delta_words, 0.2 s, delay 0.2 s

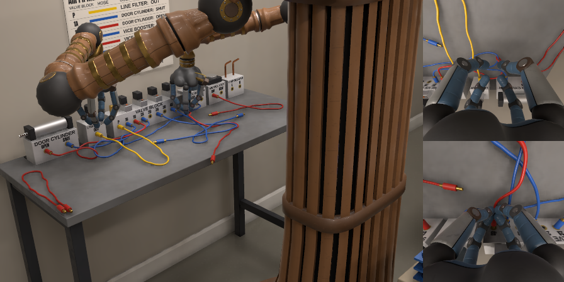R -128 718 1999, -6 100 7, -100 -6 5, 1, tips 0 -9 180, 14 2 180, 3 12 175, -11 -1 175. L -402 618 1639, -3 100 3, -4 3 -100, 33, tips 0 26 179, 26 0 179, 0 -27 179, -27 0 179. Base. Camera 766, -2 40 92, 100 4 0

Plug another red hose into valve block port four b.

R left 4 up 2 away 6 tipaway 0 close 1t500521486i469498480m497484489r518501488 L right 0 open 1t500500500i500500500m500500500r500500500 B500500500
